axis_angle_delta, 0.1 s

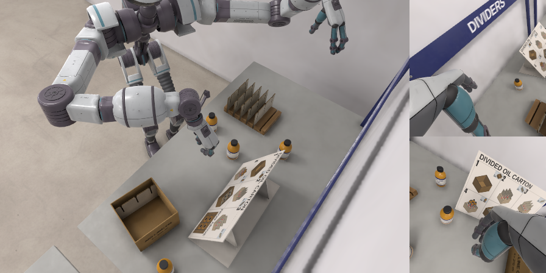R 712 -20 174, -29 -7 -95, 91 28 -30, 13, tips 22 41 153, 34 74 155, 9 74 154. L 632 576 440, 0 0 -100, -100 0 0, 119, tips 21 14 152, 30 -130 154, 6 -130 154. Base. Camera 1317 -330 1213, -51 27 -82, 46 89 1

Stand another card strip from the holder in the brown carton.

right position: -1.5 5.2 -0.1; rotation: 0.35 -0.90 0.25 2.7; gripper: 1.2; thumb: 0.0 0.0 0.0; index: 0.0 -0.1 0.0
left position: 0.0 0.0 0.0
base: 0.0 0.0 0.0
